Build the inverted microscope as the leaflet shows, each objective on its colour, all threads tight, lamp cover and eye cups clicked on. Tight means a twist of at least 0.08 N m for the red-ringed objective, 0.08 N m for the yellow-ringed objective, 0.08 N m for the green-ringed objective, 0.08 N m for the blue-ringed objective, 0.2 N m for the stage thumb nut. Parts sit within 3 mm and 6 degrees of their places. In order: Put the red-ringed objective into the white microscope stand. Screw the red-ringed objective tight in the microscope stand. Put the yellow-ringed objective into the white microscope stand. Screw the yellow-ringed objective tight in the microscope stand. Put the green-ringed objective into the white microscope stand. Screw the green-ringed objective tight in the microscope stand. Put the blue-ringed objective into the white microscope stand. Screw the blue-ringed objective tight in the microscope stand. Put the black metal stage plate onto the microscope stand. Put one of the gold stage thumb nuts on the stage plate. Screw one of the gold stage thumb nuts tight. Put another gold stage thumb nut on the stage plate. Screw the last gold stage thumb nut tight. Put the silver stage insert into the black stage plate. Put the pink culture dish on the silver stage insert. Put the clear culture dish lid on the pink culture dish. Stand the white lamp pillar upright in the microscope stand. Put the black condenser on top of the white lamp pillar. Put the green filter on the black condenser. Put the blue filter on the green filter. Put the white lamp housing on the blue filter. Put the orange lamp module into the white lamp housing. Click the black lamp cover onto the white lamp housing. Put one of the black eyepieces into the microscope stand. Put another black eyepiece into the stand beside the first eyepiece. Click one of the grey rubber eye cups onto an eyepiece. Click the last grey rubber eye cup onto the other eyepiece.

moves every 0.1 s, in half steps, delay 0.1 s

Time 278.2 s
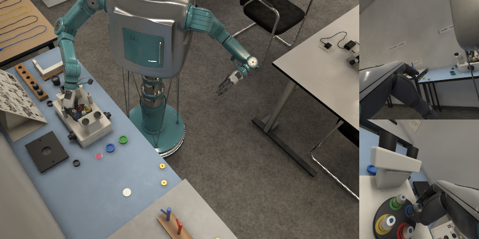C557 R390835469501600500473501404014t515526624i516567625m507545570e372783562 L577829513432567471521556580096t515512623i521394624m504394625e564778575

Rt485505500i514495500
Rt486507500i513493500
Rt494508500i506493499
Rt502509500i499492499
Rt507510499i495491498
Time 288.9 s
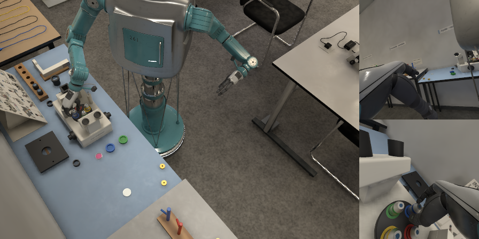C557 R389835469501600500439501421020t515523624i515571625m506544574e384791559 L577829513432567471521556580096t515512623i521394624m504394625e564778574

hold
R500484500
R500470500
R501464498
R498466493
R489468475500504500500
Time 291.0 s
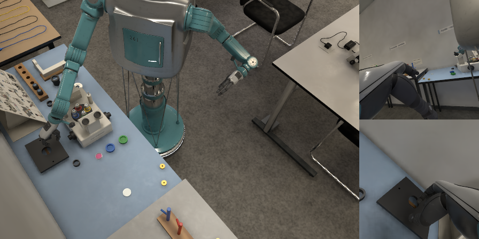C557 R368848433501600500422500438020t515522624i515571625m506544574e392786520 L577829513432567471521556580096t515512623i521394624m504394625e564778575

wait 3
Rt500499500i500501501m500500501
Rt500492501i501510502m500500511
Rt500480502i501521502m498514535
Rt500471499i502528499m497537547
Rt500473497i505524497m498558539
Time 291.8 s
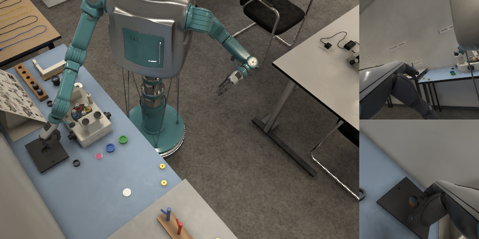C557 R368848433500600500422500437032t515515626i516581627m506544587e392786520 L577829513432567471521556580096t515512623i521394624m504394625e564778575

Ri505515497m500545519
Rm501528502
Rm500513499
hold
Rm500504500
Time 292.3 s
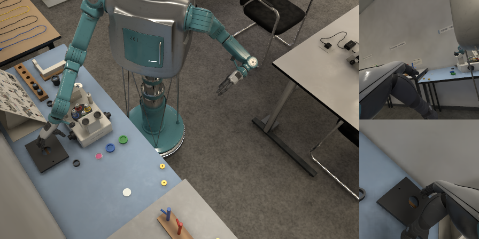C557 R368848433500600500422500437096t515488623i521606624m504604625e392786520 L577829513432567471521556580096t515512623i521394624m504394625e564778575

hold
Rt500502501i500499500m500499500
R500510500t500510501i500494501m500494500
R499524502t500511501i500489501m500488500
R499534504502500501500t501513501i500487501m500488500
R499536502t500505500i500494500m500495500
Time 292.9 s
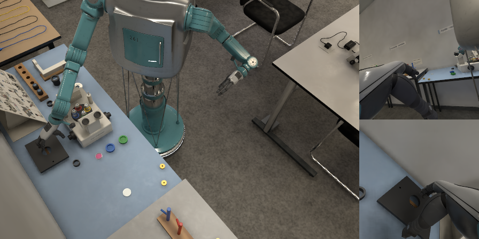C557 R367850433500600500422500437089t515496624i521600625m504600625e393786520 L577829513432567471521556580096t515512623i521394624m504394625e564778575

R499534502t500504500i500495500m500495500
R499534502t500505500i500498500m500498500
R499530502t501513500i500493500m500495500
R500522500t500503500i500498500m500499500
R500514500t500497500i500501500m500499500
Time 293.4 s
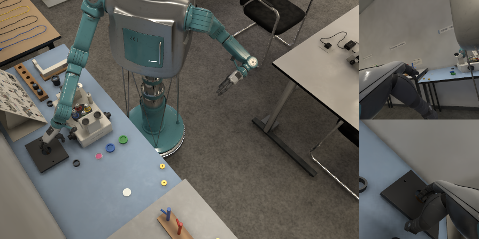C557 R367860433500600501422501437066t515509624i521588625m504591625e396785516 L577829513432567471521556580096t515512623i521394624m504394625e564778575

Ri500503500
hold
hold
Rt500501500m500499500
Rt500505500i500495500m500495500
R501500498
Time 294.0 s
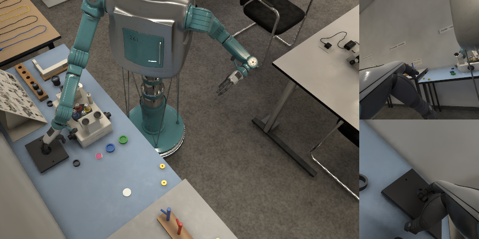C557 R367861433500600500422500437070t515505624i521590625m504589625e397785516 L577829513432567471521556580096t515512623i521394624m504394625e564778575

Rt500505500i500495500m500495500
Rt500504500i500495500m500495500
Rt500504500i500495500m500495500
Rt500504500i500495500m500495500
Rt500504500i500495500m500495500
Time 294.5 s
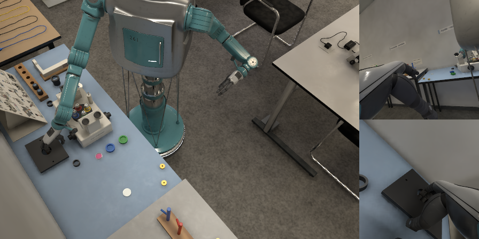C557 R367861433500600500422500437055t515511624i521581625m504581625e397785516 L577829513432567471521556580096t515512623i521394624m504394625e564778575

Rt500504500i500495500m500495500
Rt500504500i500495500m500495500
Rt500499500i500495500m500495500
Rt500501500i500499500m500499500
Rt501519497i500489498m500495498
Rt503536491i500480495m500490497
Rt504545485i499473492m500486496
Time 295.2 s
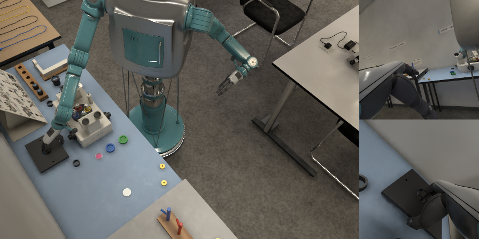C557 R367861433500600501422500437045t515516624i521575625m504576625e397785516 L577829513432567471521556580096t515512623i521394624m504394625e564778575

Rt504543486i499473492
Rt504544485i499470491m500483496
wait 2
R500488500
R500474500
R496462499
R493450496
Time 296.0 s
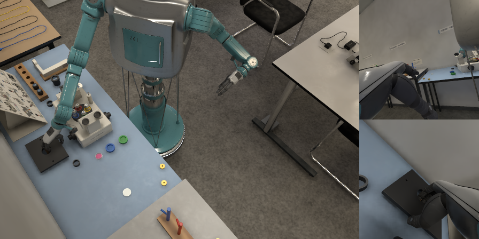C557 R367858433501600501422501437044t515516624i520575625m503575626e395786518 L577829513432567471521556580096t515512623i521394624m504394625e564778574

R489436494
R488414492
R488400492
R494396494e470486507
R501392498e472486503
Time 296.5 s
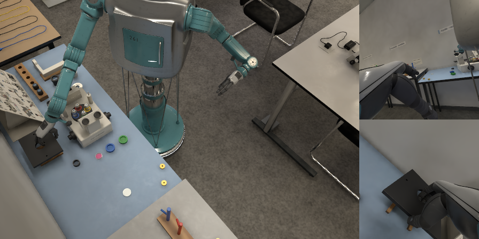C557 R365839432501600501422501437044t515516624i520575625m503575626e389784520 L577829513432567471521556580096t515512623i521394624m504394625e564778575

R506388500e477486500
R512390502e481484494
R515390501
R512392502
R508392503
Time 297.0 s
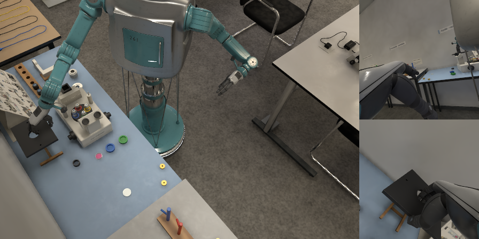C557 R367811432501600501422501437044t515516624i520575625m503575626e384780518 L577829513432567471521556580096t515512623i521394624m504394625e564778575

R501398503
R497404501
R497420501
R497436501
R499464502
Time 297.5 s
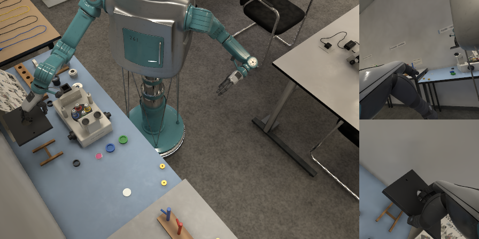C557 R367788433501600501422501437044t515516624i520575625m503575626e381773512 L577829513432567471521556580096t515512623i521394624m504394625e564778575

R499484502
Rm501483494
R500496500
hold
B501502498
B502508494
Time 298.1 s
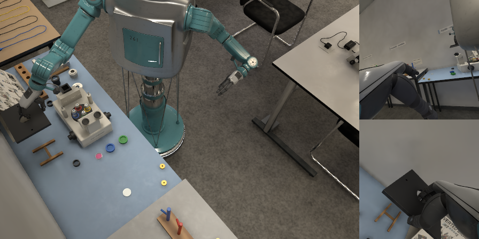C557 R367785433501600501422501438044t515516624i521575626m504576626e381772512 L577829513432567471521556580096t515512623i521394624m504394625e565778574

B504517487
R504494499497500503500 B507525480
B510533473
B513541467
B515547462
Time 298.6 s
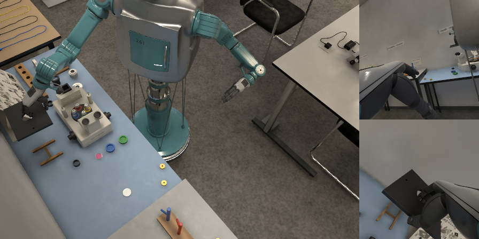C557 R371785435501600500417500445044t515516624i521575626m504576626e392772513 L587829496430568477528556578096t515512623i521394624m504394625e580778559

R503496497 B516552458
B517557455
B519560452
B521562449
B521564448
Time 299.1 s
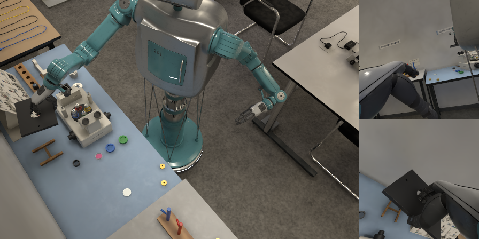C557 R380785438500600500408500460044t515516624i521575625m504576626e414772510 L603829459427567490541556572096t515512623i521394624m504394625e607778521

B520564448
B520562449
B520560451
B519557453
B517553457
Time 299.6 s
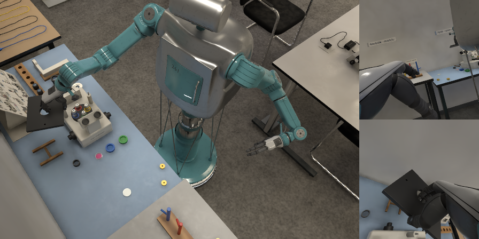C557 R389785439500600500402500479044t515516624i521575626m504576626e437772503 L613830416426567504555556563096t515512623i521394624m504394625e629778477

B514548462
B512541467
B510534472
B508527478
B505519485
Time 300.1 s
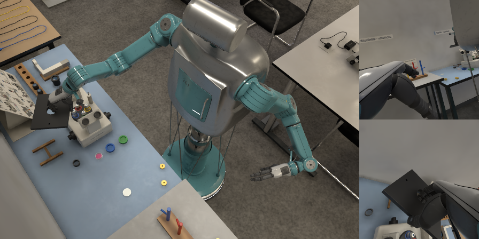C557 R395785438500600500400500491044t515516624i521575626m504576626e449772498 L614830390427567513562556556096t515512623i521394624m504394625e637778451

B503510492
hold
hold
hold
hold
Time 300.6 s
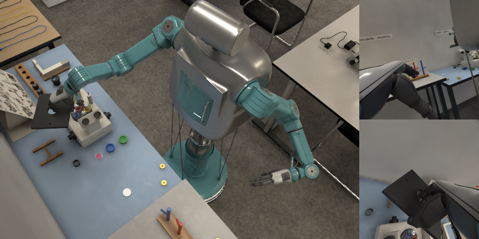C557 R396785439501600500400501493044t515516624i521575626m504576626e452772496 L614829386428568514563556555096t515512623i521394624m504394625e639778443

hold
hold
hold
R487520495499510502500
R471544492499520502500
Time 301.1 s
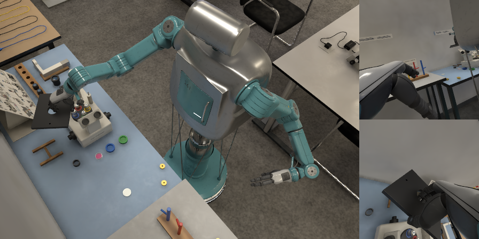C557 R396785438500600500400500493044t515516624i521575625m504575626e453772496 L614829386428567514563556555096t515512623i521394624m504394625e639778443

R449556493501530503500
R433552498501534503500
R433548511499536504500
R443546525499536504500
R466546543501536504500
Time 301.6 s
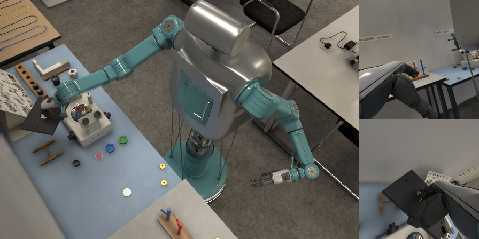C557 R380802440501600500403501525044t515516624i521575626m504575626e452769487 L614829386428567514563556555096t515512623i521394624m504394625e639778443

R489542556501536504500
R514536564501536504500
R530528565501536503500
R545524566501536503500
R552522564501536503500
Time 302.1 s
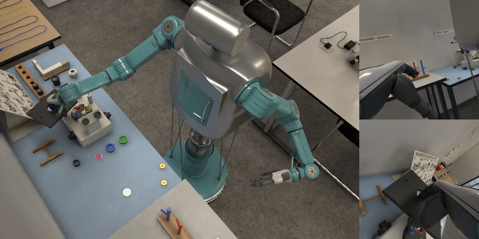C557 R384812456500600499417500555044t515516624i521575626m504575626e457776493 L614829386428567514563556555096t515512623i521394624m504394625e639778443

R559520562501536503500e527538543
R562520559502532501500t503544485m501483493
R555520550502526501500
R542516538502520501500
R523508520
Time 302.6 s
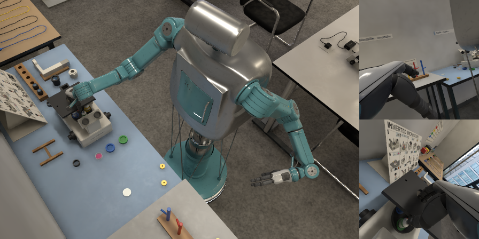C557 R397817469499600499433500574044t514516624i521575625m504575626e463784502 L614829386428567514563556555096t515512623i521394624m504394625e639778443

R508500507503504499500
hold
hold
hold
hold
hold
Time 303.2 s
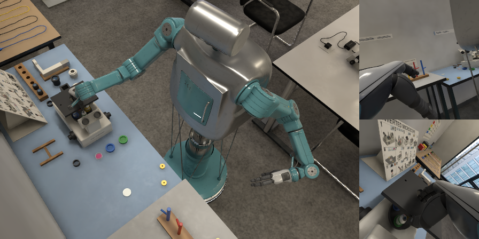C557 R399818471500600499435501576044t514516624i521575626m504576626e465786503 L614829386428567514563556555096t515512623i521394624m504394625e639778443

R500498500504500501500
R497502501508502503500t505544484i499471491
R497504501509502505500
R497506503509502505500
R499506502
R499504502
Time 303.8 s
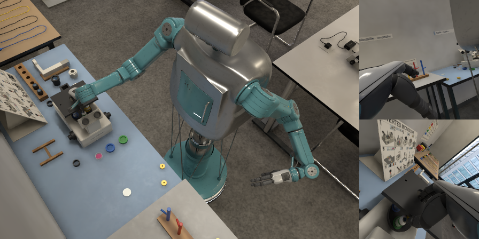C557 R398820472498600504436495577044t514516624i520575626m504576625e465786502 L614829386428567514563556555096t515512623i521394624m504394625e639778443

R500504500504500501500
R500504500
R500504500
R500506500
R500508500
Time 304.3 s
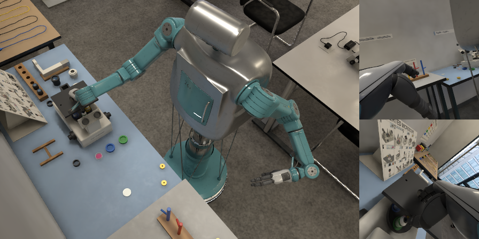C557 R398822472498600506436494577044t514516624i520575626m504576625e465786502 L614829386428567514563556555096t515512623i521394624m504394625e639778443

R500506500
R500506500
R500508500
R500508500
R501508498t506544485
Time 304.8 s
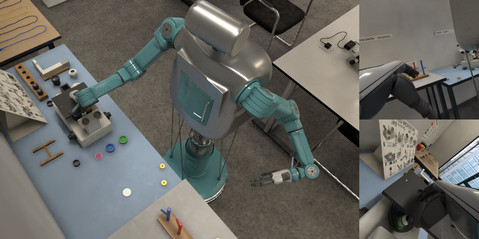C557 R398826472498600505436495577044t514516624i520575626m504576625e466787502 L614829386428567514563556555096t515512623i521394624m504394625e639778443

R501506498
R501506498
hold
R501500498
hold
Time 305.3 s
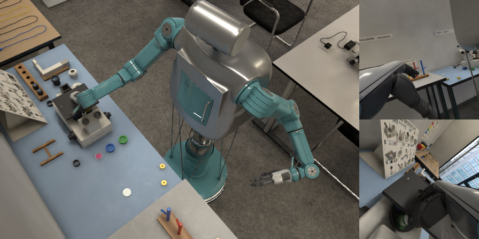C557 R398827472498600506436494577044t515516624i520575626m504576625e466787502 L614829386428567514563556555096t515512623i521394624m504394625e639778443

hold
hold
hold
R500496500
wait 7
R500500500500500500500t504532492i500479495m500487496
Rt501510499i500494499m500496499
Rt500499500i500501500m500501500
Rt500499500i500502500m500502500
Rt500499500i500502500m500502500
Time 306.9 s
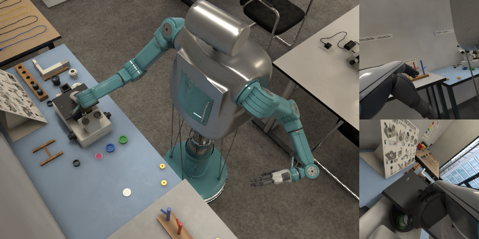C557 R398827472498600505436495577048t514514625i520576626m504577626e466787502 L614829386428567514563556555096t515512623i521394624m504394625e639778443

Rt500499500i500502500m500502500
Rt501494500i500506500m500506500
Rt501490499i500510500m500510500
Rt501492500i501509500
Rt500497500i501505500m500504500
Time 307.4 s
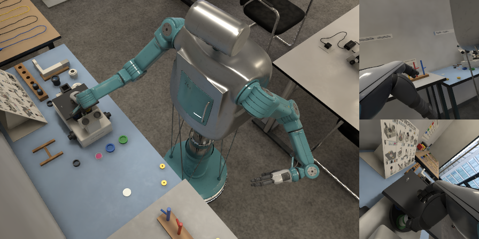C557 R398827472498600506436494577066t515505624i520586626m504587626e466787502 L614829386428567514563556555096t515512623i521394624m504394625e639778443

Ri501501500
hold
Rt500501500
Rt500501500
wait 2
R500492500
R501478498
R497462501500498500500
R496452507500492500500
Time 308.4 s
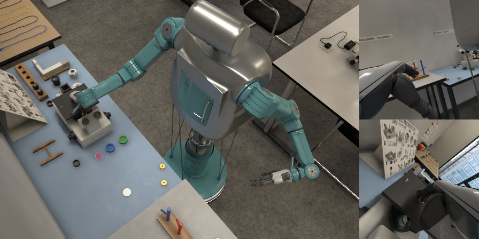C557 R398824472498600505436494577066t515506624i521588626m504587626e465786502 L614829386428567514563556555096t515512623i521394624m504394625e639778443

R490444528500482500500
R483440556501472498500
R482448578499466497500
R483464592499464497500
R497480594501462498500e519486618
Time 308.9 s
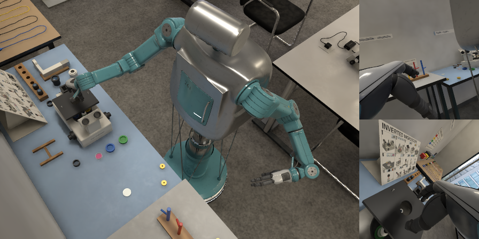C557 R394810485498600504421495561066t515506624i521588626m504587626e464784521 L614829386428567514563556555096t515512623i521394624m504394625e639778443

R517492592500462500500
R543504565500462500500
R569514526501462498500
R581522492501462498500
R579522472501462498500
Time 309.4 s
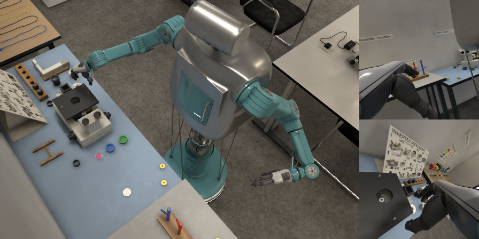C557 R405811500497600504404496529066t515506624i521588626m504587626e478783546 L614829386428567514563556555096t515512623i521394624m504394625e639778443

R574520462501462498500
R574520458501462498500e531496527
R573518453499464497500e524494523
R570518450499462497500
R567516447499462497500
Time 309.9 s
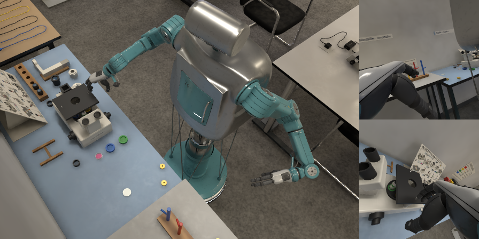C557 R425816489496600503400497494066t515506624i521588626m504587626e486782553 L614829386428567514563556555096t515512623i521394624m504394625e639778443

R565516446501462498500
R563514445501462498500
R559516444499462497500
R559516444499462497500
R561514445499462497500
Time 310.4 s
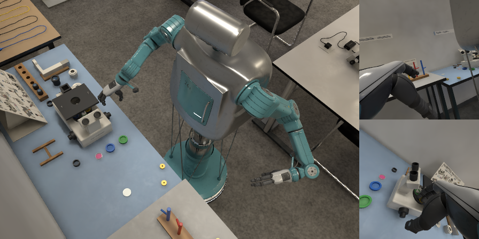C557 R441820474497600502408498460066t515506624i521588626m504587626e488783552 L614829386428567514563556555096t515512623i521394624m504394625e639778443

R563514445501462498500
R565516446501460498500
R566516444499460497500
R564516444499462497500e491512476
R562516441499462497500
